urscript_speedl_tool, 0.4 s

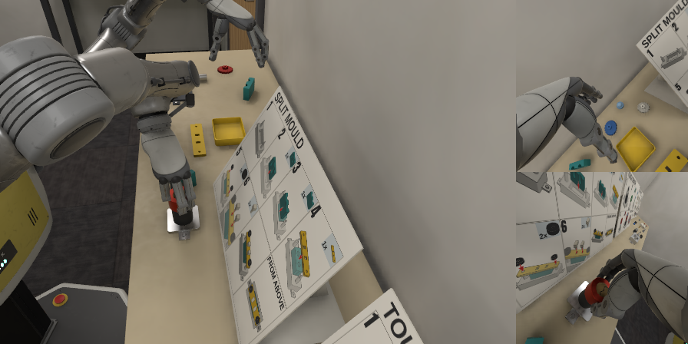R -143 548 537, 0 100 0, 44 0 -90, 48, tips 13 17 134, 26 81 136, 7 81 136, -11 44 71. L -38 380 851, 0 100 0, -100 0 8, 104, tips 9 10 133, 25 -112 135, 7 -113 135, -11 -113 131. Camera 625, 3 66 75, 100 -4 0

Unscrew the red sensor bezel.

speedl(in_tool([0.001, 0.000, 0.000, 0.00, 0.02, -1.10]), a=5) # right
rq_move(180) # right
set_thumb([0.002, 0.050, -0.010]) # right
set_index([-0.002, -0.023, -0.005]) # right
set_middle([-0.003, -0.025, -0.007]) # right
set_ring([0.000, 0.000, -0.008]) # right
speedl(in_tool([0.000, 0.000, 0.000, 0.00, 0.00, 0.00]), a=5) # left
rq_move(0) # left
set_thumb([0.000, 0.000, 0.000]) # left
set_index([0.000, 0.000, 0.000]) # left
set_middle([0.000, 0.000, 0.000]) # left
set_ring([0.000, 0.000, 0.000]) # left
